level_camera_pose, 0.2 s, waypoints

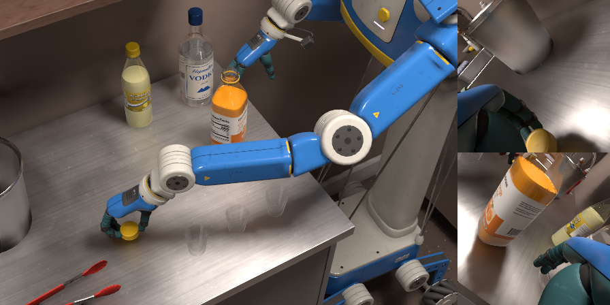R 80 1231 1295, 0 100 0, -90 0 -43, 96, tips 15 -12 123, 21 106 124, 4 106 125. L -182 1255 875, 0 100 0, 99 0 15, 32, tips 15 -22 124, 21 -69 125, 3 -69 125. Base. Camera 1303, 2 76 65, 100 -2 0
R520808574500600500410500457096t500500500i500500500m500500500 L455814469500600500599500515032t500500500i500500500m500500500 B500500500

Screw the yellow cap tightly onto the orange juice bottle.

L471788487500600500599500515017t503464486i499525491m501513496
